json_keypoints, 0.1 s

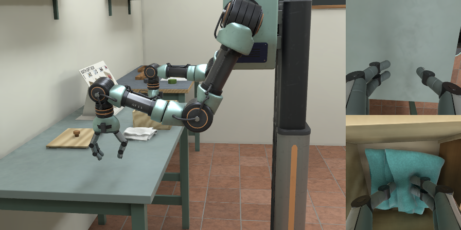R 479 -496 37, 0 -4 -100, -1 -100 4, 26, tips 0 -23 146, 12 21 147, -12 21 147. L 512 198 85, -1 -17 -98, -100 -1 1, 50, tips 0 34 146, 12 -33 147, -12 -33 147. Base. Camera 110 1551 563, 13 -96 -24, -99 -13 -2
{"right": {"points": [478.5, -491.4, 157.3, 479.3, -472.8, 36.5, 478.9, -519.0, 38.3], "thumb": [0.0, -22.5, 145.7], "index": [11.5, 20.8, 146.8], "middle": [-11.5, 20.8, 146.5]}, "left": {"points": [513.0, 218.5, 202.8, 477.2, 197.3, 84.9, 547.3, 198.2, 84.3], "thumb": [0.0, 34.2, 145.6], "index": [11.5, -32.9, 146.8], "middle": [-11.5, -33.1, 146.8]}, "base": [0.0, 0.0, 0.000]}

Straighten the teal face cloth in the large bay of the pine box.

{"right": {"points": [478.7, -493.5, 156.6, 479.3, -472.7, 36.1, 478.9, -519.4, 37.1], "thumb": [0.0, -22.7, 145.2], "index": [11.5, 21.5, 146.3], "middle": [-11.5, 22.4, 147.0]}, "left": {"points": [513.0, 218.3, 202.9, 477.4, 197.0, 85.0, 547.3, 197.9, 84.4], "thumb": [0.0, 34.9, 145.6], "index": [11.5, -32.5, 146.7], "middle": [-11.5, -32.7, 146.7]}, "base": [-0.1, 0.2, 0.000]}
